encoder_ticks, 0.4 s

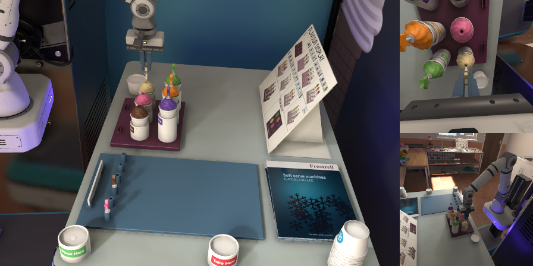R joints -4 13 118 14 48 -88, 495 66 168, 2 18 -98, -99 14 0, 7. Torso joints 501. Camera 496 -1275 853, 11 81 -57, 99 -10 6
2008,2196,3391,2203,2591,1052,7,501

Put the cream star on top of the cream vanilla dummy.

2010,2209,3395,2207,2575,1045,0,501
